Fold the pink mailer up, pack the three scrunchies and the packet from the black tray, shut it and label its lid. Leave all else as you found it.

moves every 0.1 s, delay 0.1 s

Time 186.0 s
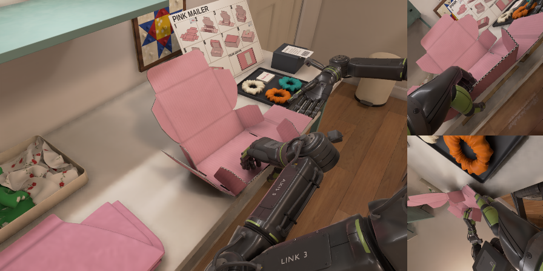C540 R573618453438453437468588466030t556604575i526644596m504654602r483645597l461621588e666597443 L532640389489598515556519419035t516487624i521438625m503437625r487432622l472432610e506620303

Ri501499501 L498509500494501496500t500524500i500467501m501470501r501473501l499473497
L498511499497500498500t501521499i500465499m500468500r500470500l500477494
L499512499t501515497m500478500r500480499l502488495
L499510500m500485499l501490495
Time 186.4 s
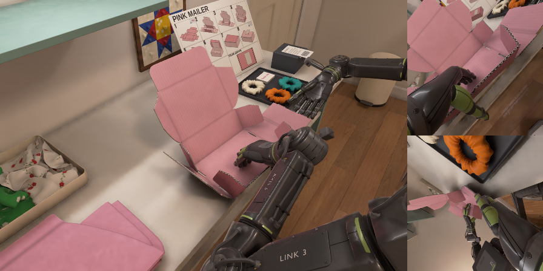C540 R573618453438453437468588466030t556604575i527643597m504654602r483645597l461621588e666597443 L532644389496600506555507417089t515509624i521404626m504406626r488405623l471405607e505619304

L499508499t499502499m500490499r500495499
Ri499499501 Lm501489499
Lt499497501m501490499
hold
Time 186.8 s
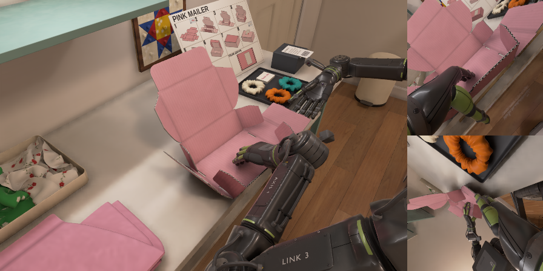C540 R573618453438453437467588466030t556604575i528643597m504654602r483645597l461621588e666597443 L532646389495600508555509417096t515515622i521396625m504393624r487393622l472396602e506619303

Ri499499502 Lt500498501
Lt500498501i500498499m500500501
Ri499499501 L499504499m500502501
Ri499500500 Lm500503501
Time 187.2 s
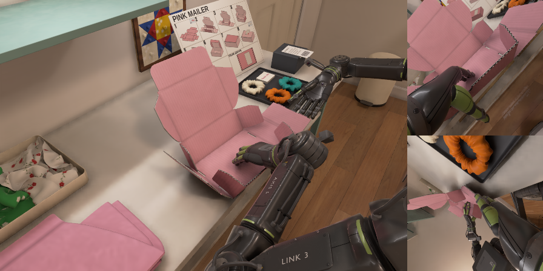C540 R573618453438453437468588466030t556604575i527643597m504654602r483645597l461621588e666597443 L532646389495600507555509417096t515513623i521395625m504388624r487393622l472395602e506619303

R499497499 Li500497499m500504502
R498493498 Lm500504502
R496489496i500499501 Lt501499500i500496498m500505502
R495484495 Li500498499m500506502
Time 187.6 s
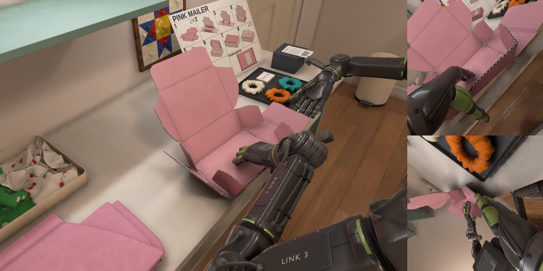C540 R573617453438453437468588466030t556604575i526644596m504654602r483645597l461621587e666597443 L532646389495600508555509417096t515512623i521394624m504389624r487393622l472395602e506619303

R494482494501500499500 Li499500500m500507502
R494481493 Lt500501500i500499500m500507502
R493482492i501499501 Lm500508502
R492483491501501499500 Lm500509502
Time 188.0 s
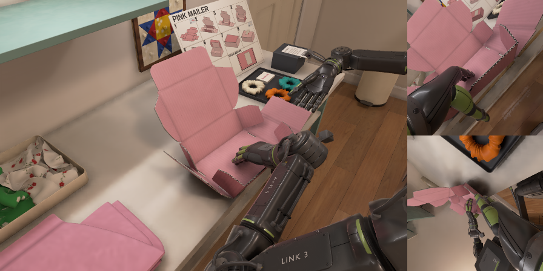C540 R571610451438455436469589467030t556604575i526644596m504654601r483645597l461621587e668594443 L532646390495600508555510417096t516511623i521395624m504390625r487393622l472395602e506619303

R491484490i501499501
R491484490m500499501 Lm500510502
R490485489501500500500 Lt499500500m500511502
R490486489501500499500
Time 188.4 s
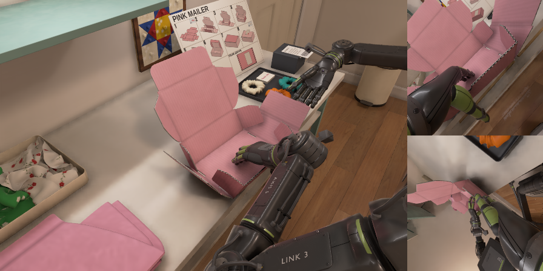C540 R567603447437456436469590468030t556604575i527643597m504654601r483645597l461621587e669591444 L532646390495600508555510417096t515512623i521394624m504390625r487393622l472395602e506619303

R489487488501500498500 Lm500512503
R489488488502500498500i500501499m500498502
R488489487502501499500 Lm500513503
R488491487502501499500 Lm500513502
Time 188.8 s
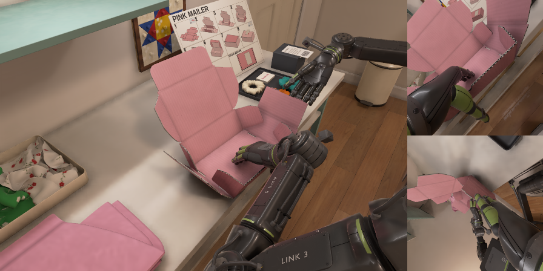C540 R563598443436459435472591471030t556604575i527643597m504654601r483645597l461621587e669589445 L531646390495600508555510417096t515512623i521394624m504391625r487393622l472395602e506619303

R487492486501500498500m500499502
R487492486501500498500m500499502 Lm500514502
R487493485502500498500 Lt501500500
R488494485502501498500m500499500 Lm499514502
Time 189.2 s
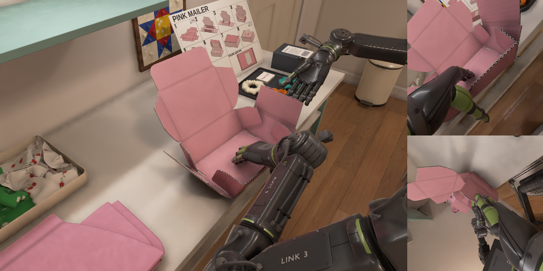C540 R557595437434463434474593474030t556604575i527644596m504653603r483645597l461622587e667589446 L531646390495600508555510417096t515512623i521394624m504391625r487393622l472395602e506619303

R487495485502501498500 Lm499515502
R487496486502500498500
R486497486502500498500m500501500
R487498485502500498500 Lm500514502
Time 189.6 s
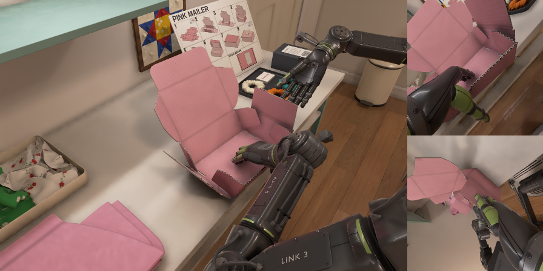C540 R552593431433467434477594477029t556604575i527644596m504652603r483645597l461622587e664590447 L531646390495600508555510417096t515512623i521394624m503393625r487393622l472395602e506619303

R487499485502501498500
R487500486502501498500m500501499
R487501486502501498500m501500500
R487502486502500498500m500501499
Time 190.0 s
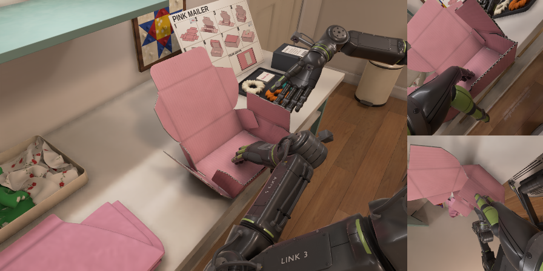C540 R546593425431472433480596480030t556604575i527644596m504654602r483645597l461622587e659591448 L531646390494599508555510417096t515512623i521394624m504394625r487393622l472395602e506619303

R487503487502500498500 Lt500500499
R489503489m500501498 Lt499500500m501513502
R492502492 Lt499500500
R496501495500500500500m501500499
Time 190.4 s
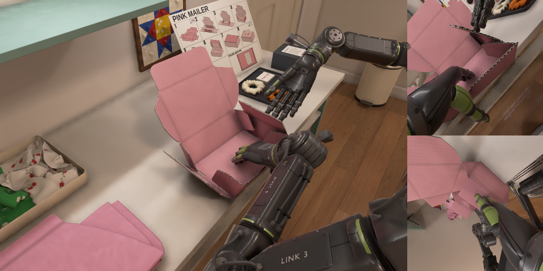C540 R541595421430476433483597483030t556604575i527644596m504653603r483645597l461622587e655592449 L531646390494599508555510417096t515513623i521394624m504394625r487393622l472395602e506619303

Rm501501498
Rm501502497
Rm501502496 Lt501500500
Rm501502496
Rm501502495
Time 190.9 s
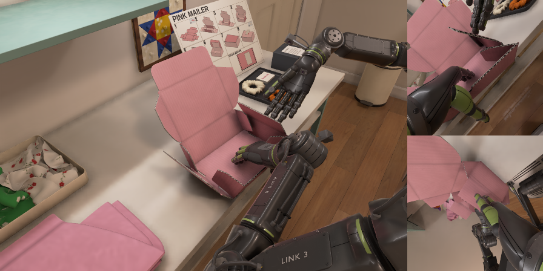C540 R541595420430477432484597483029t556604575i527644596m504652604r483645597l461622587e654592450 L531646390494599508555510417096t515512623i521394624m504394625r487393622l472395602e506619303

Rm501503494l499500499
Rm501503494
Rm501501496
Rm501502496l500501499
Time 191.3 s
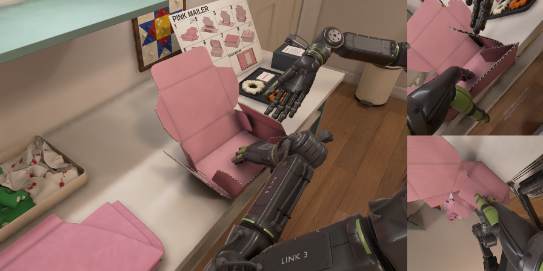C540 R541595420430476432483597483030t556604575i527644596m504653601r483645597l460620589e654592450 L531646390494599508555510417096t516512623i521394624m504394625r487393622l472395602e506619303

R503498503499500501500m501503495l500501499 Lt499499500
R509496508498500502500m501502498 Lt499498500
R516496515497500504500m501502499l500501498
R521496521496500505500m500501500
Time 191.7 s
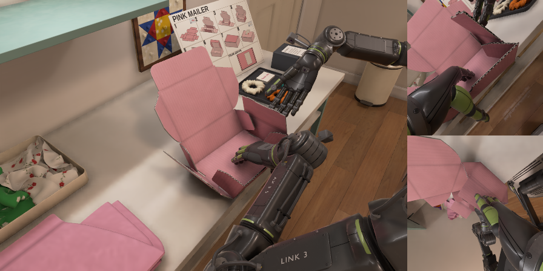C540 R542594422430475433483597482030t556604575i527644596m505654597r483645597l460621588e656592449 L531646390494599508555510417096t515511623i521394624m504394625r487393622l472395602e506619303

R523498524496499505500 Lt500499500
R523500524496499504500m500500501l500500499 Lt500498500
R523504524496499504500m500499502l499503496 Lt501497501
R522509523496499505500 Lt501498500m500512502
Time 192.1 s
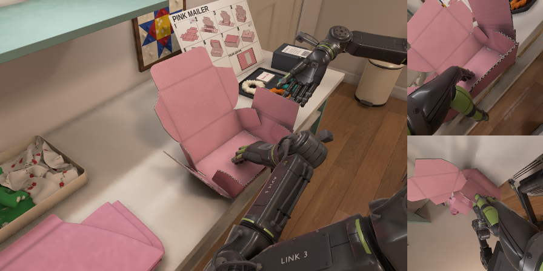C540 R554594433433466434476594476031t556604575i527644596m505656597r483645597l461619590e664590447 L531645390494599508555510417096t515509623i521394624m504394625r487393622l472395602e506619303

R523511522498499506500m499498504
R526509522500498507500m499498504
R531502522504496509500
R536495521509495512500e513487497 Lt499503500
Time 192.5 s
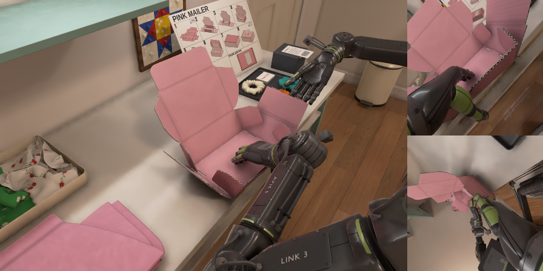C540 R563597442437460434470591473030t556604575i527644596m504654600r483645597l460620589e669590444 L531645390494599508555510417096t516507623i521394624m504394625r487393622l472395602e506619303

R533494513512494514500 Lt499505500
R524497503512492514500
R517499497512491513500
R513499497512492513500 Lm501512502
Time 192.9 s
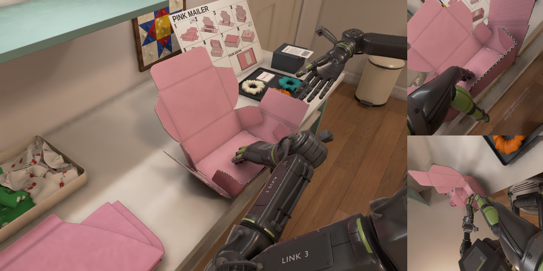C540 R578596447454460421453587485030t556604575i527644596m504653602r483645597l460620589e674586443 L531645390494599508555510417096t515513623i521394624m504394625r487393622l472395602e506619303

R513500496513492513500
R513500496513492513500
R512500497512492512500
R510501496512491512500 Lm500511502
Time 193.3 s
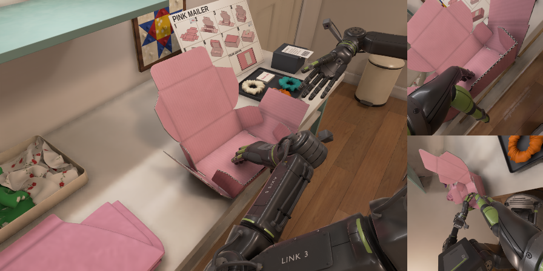C540 R585597446470469409438578494030t556604575i527644596m504653602r483645597l460620589e674586443 L531645390494599508555510417096t515513623i521394624m504394625r487393622l472395602e506619303

R508501496513491512500
R506501497513492513500 Lt500499500
R505500498512492513500
R504501497512492512500
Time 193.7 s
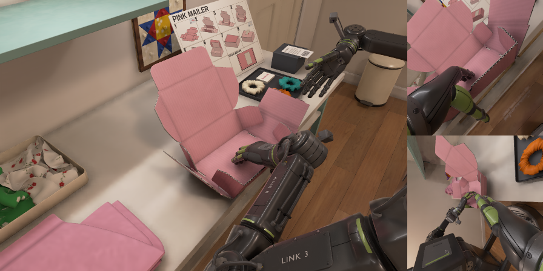C540 R589598444487483402425566499030t556604575i527644596m504653602r483645597l460620589e673588443 L531645390494599508555510417096t515512623i521394624m504394625r487393622l472395602e506619303

R503502498513492512500
R502502499513492513500e495503502 Lt500501500
R502503500512493513500
R502504501512493513500
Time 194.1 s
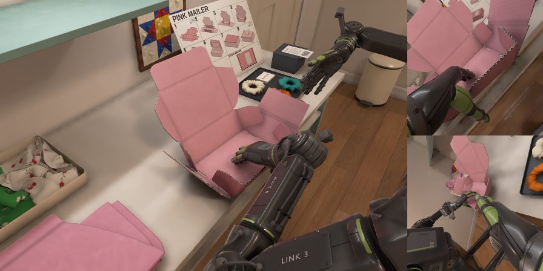C540 R591600444500501400414551500030t556604575i527644596m504653602r483645597l460620589e670591443 L531645390494599508555510417096t515513623i521394624m504394625r487393622l472395602e506619303

R502506502513493513500
R502507502513494513500 Lt500499500
R501509502512494514500
R502510502512493514500
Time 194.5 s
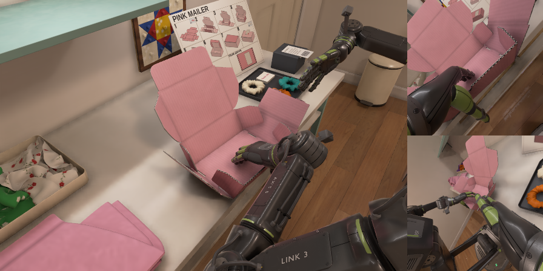C540 R592603445507518402406535500030t556604575i527644596m504653602r483645597l460620589e668593444 L531645390494599508555510417096t515512623i521394624m504394625r487393622l472395602e506619303

R502510502513493513500 Lm500511501
R502511502513493513500
R503511502512493513500
R503510501512494513500
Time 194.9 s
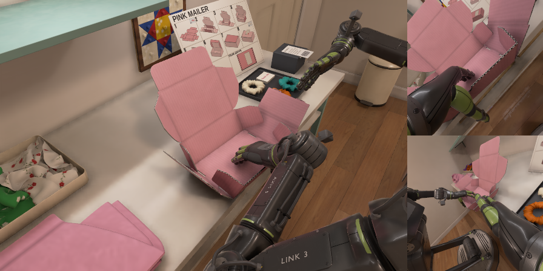C540 R594609447511538408401515494030t556604575i527644596m504653602r483645597l460620589e667596443 L531646390494600508555510417096t515512623i521394624m504394625r487393622l472395602e506619303

R502509500512494513500
R501508500513493513500
R500506500513493514500 Lm500511502
R500505499511494514500
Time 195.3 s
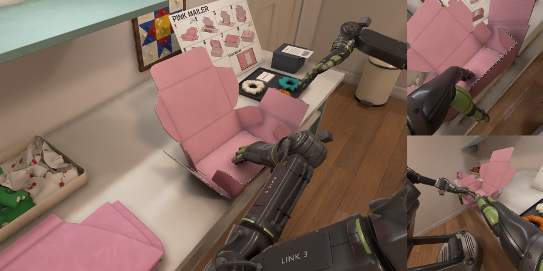C540 R595614448510557418401498486030t556604575i527644596m504653602r483645597l460620589e667598442 L531646390495600508555510417096t515512623i521394624m504394625r487393622l472395602e506619303

R500504499510496515500
R498503500509497517500
R495504500508497517500e502507494 Lm501510503
R493504501507497517500
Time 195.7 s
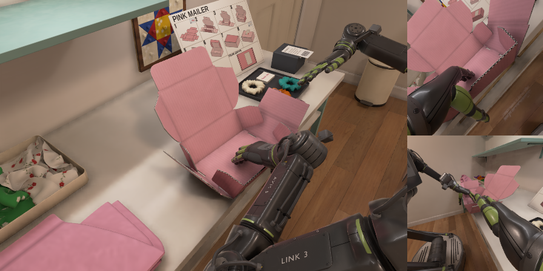C540 R594617449499571430406475476030t556604575i527644596m504653602r483645597l460620589e668600440 L531646390495600508555510417096t515512623i521394624m504394625r487393622l472395602e506619303

R491504502508497517500
R489504502508497518500
R487503502508497518500 Lm500510502
R485504502507497517500
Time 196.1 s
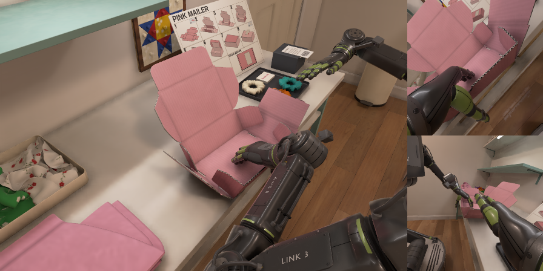C540 R590619450484576437415457469030t556604575i527644596m504653602r483645597l460620589e667605437 L531645390494599508555510417096t515512623i521394624m504394626r487393622l472395602e506619303

R483503503508497517500
R483503503508498517500
R482503504508498518500 Lm500510501
R481503504507497517500
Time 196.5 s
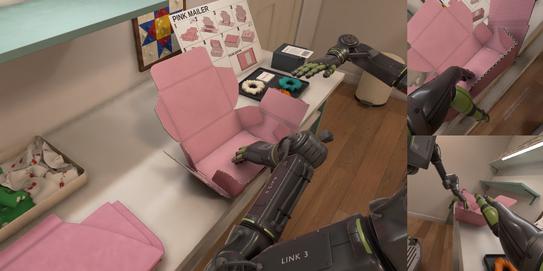C540 R582621452467577445430441460030t556604575i527644596m504653602r483645597l460620589e661611436 L531645390494599508555510417096t515512623i521394624m504394626r487393622l472395602e506619303

R483502503507497515500
R486501502506498512500
R492500501503499507500
hold
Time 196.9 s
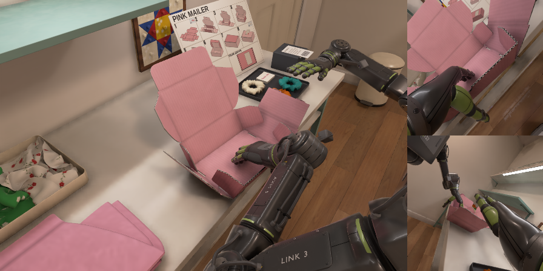C540 R575622454451573451446431451030t556604575i527644596m504653602r483645597l460620589e653616435 L531646390494599508555510417096t515512623i521394624m504394625r487393622l472395602e506619303

hold
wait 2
Rt502499500i499499502
Rt517484510i498491510m500495506r500498502 Lm500509502
Rt522455528i496480519m500484514r501490510l501501499
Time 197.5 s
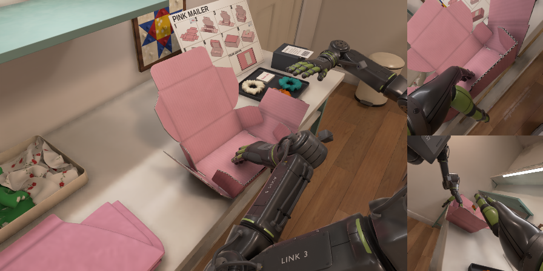C540 R574622454450572451448430451030t557603575i527643597m504653602r483645597l460620589e652616435 L531646390494600508555510417096t515512623i521394624m504394625r487393622l472395602e506619303

Rt503427543i495471521m500470519r503480516l505494506
Rt461411541i496473517m500463516r504474518l508489510
Rt441426522i498482509m500471509r504474514l509488510
R499499499t457457505m500484503r502483508l506492506
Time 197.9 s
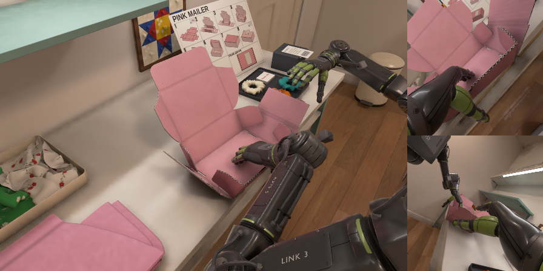C540 R574622454450572451448430451080t552518624i521610623m504617624r486621616l467610598e652616435 L531646390494600508555510417096t515512623i521394624m504394625r487393622l472395602e506619303

Rt477480497m500494501r501490504l503496503
Rt491493498
hold
hold
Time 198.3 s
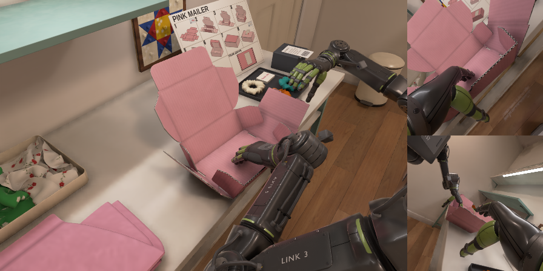C540 R574622454450572451448430451096t517488623i521606624m504607625r488607622l471604602e652616435 L531646390494600508555510417096t515512623i521394624m504394625r487393622l472395602e506619303

Rt499500500
hold
hold
hold
hold
hold
hold
hold
hold
hold
Lm500509502
hold
hold
hold
hold
hold
hold
hold
hold
hold
hold
hold
hold
hold
hold
hold
hold
hold
hold
hold
Lm501509502
hold
hold
hold
Lm500509502
hold
hold
hold
hold
hold
hold
hold
hold
hold
hold
hold
hold
hold
hold
hold
hold
hold
hold
hold
hold
hold
hold
hold
hold
hold
hold
hold
hold
hold
hold
hold
hold
hold
hold
hold
hold
hold
hold
hold
hold
hold
hold
hold
hold
hold
hold
hold
hold
Lm500509502
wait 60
R499501499t500501500i500499500m500499500r500499500l500499500
R498508498
R497516497501499500500t500502501i500498501m500497500r500497500l500499501
R496521495500498500500r500498500
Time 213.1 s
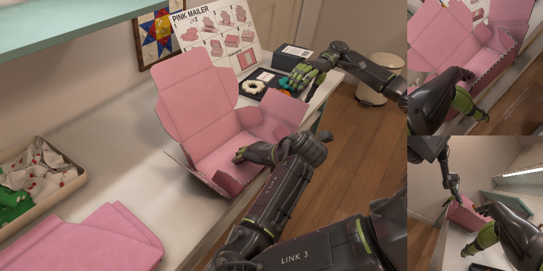C540 R574624454450572451448430450096t515489623i521605624m504606625r488606622l472603603e652617434 L531645390494600508555510417096t515512623i521394624m504394625r487393622l472395602e506619303

R494521493500498500500t500502501i500497501m500497500r500498500l500498501
R492514492
R492504492500499500500
R492497491e500501500
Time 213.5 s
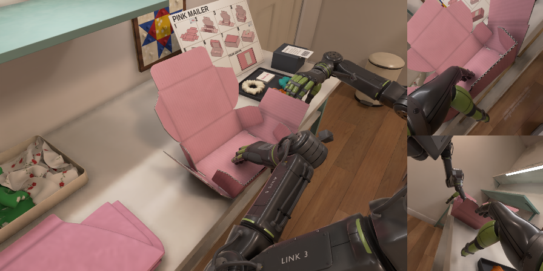C540 R571632451451572450449430449096t515491624i521602625m504603625r488603622l472601604e649619432 L531645390494600508555510417096t515512623i521394624m504394625r487393622l472395602e506619303

R491493491 L501506497497500498500t500497501i500503501m501512502r500504500l500502501
R491491491499500501500 L500505499m501513501
R492490491 L499505500t500495501i500505501m500510501r500505500l500503502
R492491491499500501500 L498505500m500507500r500503500
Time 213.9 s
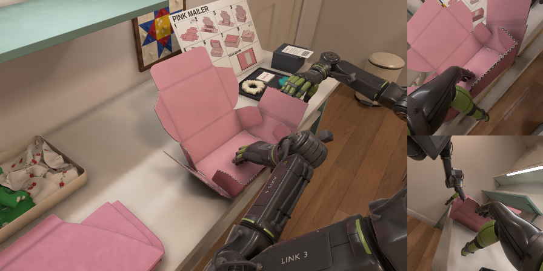C540 R568630448451571449450430449096t515491624i521602625m504602625r488603622l472601603e649620432 L531645390494600508555510417096t515510623i521396625m504394625r487396622l472397603e506619304

R492491490499500501500 L498505500496500497500t500492502i500503501m500501501r500505500l500504502
R492492490499500502500 L498505501t500491502i500503501m500501501
R491492490 L498505501t500491501i500504500m500502501r500504500l500504502
R490493490499500501500 L497506502i500503500m500502501
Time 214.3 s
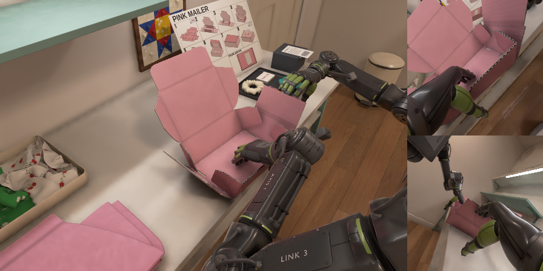C540 R565627444450570448451428450096t515491624i521602625m504602625r488603622l472601603e648621431 L531645391496600507555508417091t515504625i521400626m504397624r487401622l472401605e505619305

R490494490499500501500 L497506503497500498500t500497500i500502500r500502500
R489495491498500501500 L497506502t500497500i500503500m500502501r500503500l500502501
R489495491498500501500i500501500 L497506502t500496500i500503500r500503500l500502501
R489496490499500501500 L497506503497500498500i500503500m500500501r500503500l500502501
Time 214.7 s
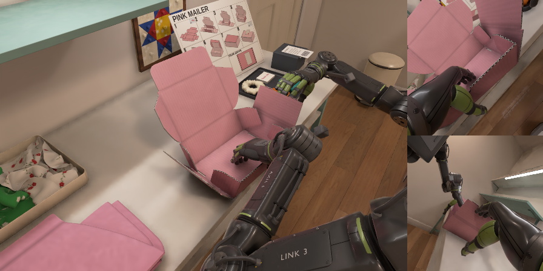C540 R561624440449568448452427451096t515491624i521601625m504602625r488603622l472601603e646623430 L530645392496600506555508417079t515497625i521404626m504402624r487404622l472404606e505619306

R490497489499500501500 L497506503496500497500t500496500i500503500m500500501r500503500l500503501
R490498489499500502500 L497506503t500496500i500503500m501500501r500503500
R489499490499500502500 L497506502i500503500r500503500l500503501
R489499490498500501500 L497507501t500496500i500503500m501499501r500503500l500502501
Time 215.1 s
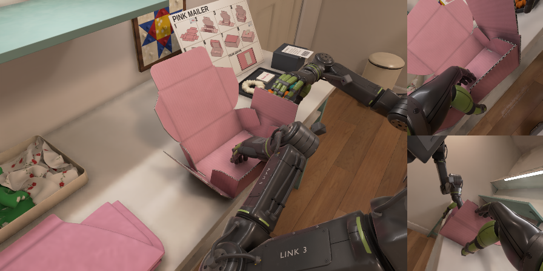C540 R556623435448566446454425453096t515491624i521602625m504602625r488603622l472601603e644624428 L529645394497600505555506417069t516492625i520410626m503408625r488408621l472408608e505618307

R489499490t500501500i500501500r500499500 L498507500t500495499i500503500m500500501r500503500l500503501
R489500490t500505501i500499500m500499500 Lt500493499i500504500m500501500r500503500l501503501
R489500490t500508502i500498501m500498500l500500501 Lt500492499i500506500m500502500r500504500l500504500
R491501491t500499500i500500499m500499500 Lt500491499i500508500m500504500r500506500l500505500
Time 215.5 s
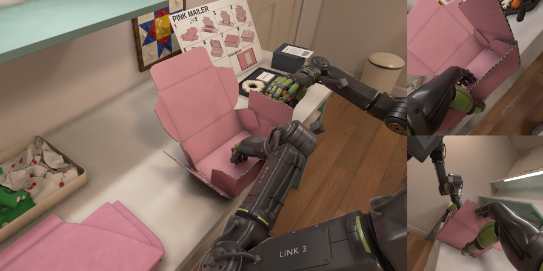C540 R552622431447564445455423454093t515493624i521601626m504602625r488603622l472601603e642626427 L529645394497600505555506417061t516487625i520412626m504410625r488412621l472411609e505618307

R494501493i500502499 Lt500490499i500510500m500505501l500504500
R496500496m500501500 Lt500488498m500506500r500504500l500503500
R498500498m500501500 Lt500487498i500511499
Lt500490499i500510500
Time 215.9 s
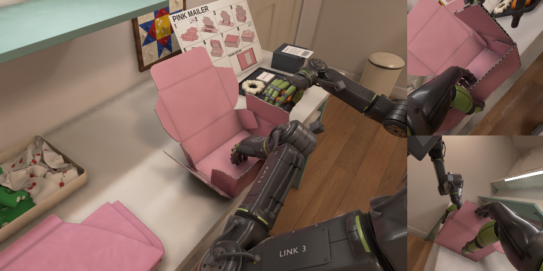C540 R549623428447564445455423454093t515493625i521601625m504600625r488602622l472601604e641627426 L529645394497600506555506417058t516485624i520413626m504411625r488418621l472416609e505618307

Lt500493500i501508500m500504501
Rr500499500 Lt500497500i501505500m501502501
R498500498 L499506498496500498500t500499500i501504500
R496501496i500499500m500501500l500499500 L499506498495500497500t499499500i500503500
R494502494t500501500 L500506499495500497500t499500500i500502500m500501501
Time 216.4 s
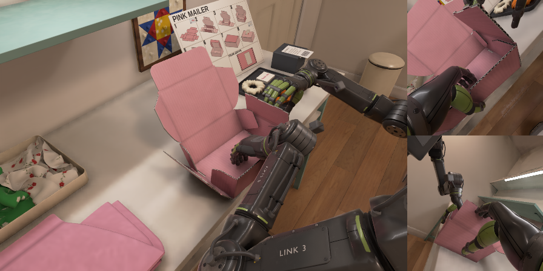C540 R549623428447564445455423454094t515492624i521601625m504600625r488602622l472601604e640627425 L529645394497600505555506417057t516486625i521415625m504413625r488419621l472418609e505618308

R493503493m500499500r500499500l500499501 L500506498495500497500t499500500
R493503493t500505501i500497500m500498500 L499506498495500497500t499500500
R493503493502500499500t500510502i500494501m500496500r500498500l500499501 L499506498495500497500m500500501
R493504493502500498500t500513502i500493501m500495501 L499506498494500496500t499500500
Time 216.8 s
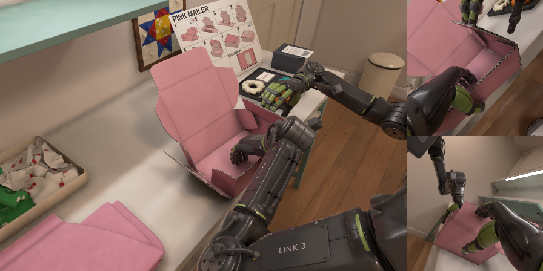C540 R547624425447564445455423454088t515495625i521598625m504599625r488601622l472600605e639628424 L528644395499600502556502417059t516488625i521415625m504413625r488419621l472418609e505617309

R493504493502500498500t500512501i500494501m500495501r500494500l501495502e500499502 L500506498
R493504492503500497500t500515501i500492501m500493501
R493503492505500496500t500510500m500494500r500494500l500495502 L500507498
R493502493505500495500t500510499i500494500m500494500r500496500 Li500501501
